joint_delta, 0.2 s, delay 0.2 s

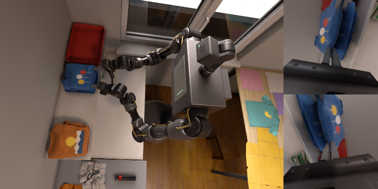R joints 18 11 -31 111 21 -61 -79, 635 -155 380, 89 10 -44, 44 0 90, 5. L joints 34 5 -60 97 32 -61 -65, 635 -26 379, 86 -25 -44, -45 1 -89, 6. Torso joints 944. Base. Camera 443 387 1434, -12 -34 -93, -99 -4 14

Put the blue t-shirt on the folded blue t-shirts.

R493503493507513502493495 L498504489507516498494499 B500500500
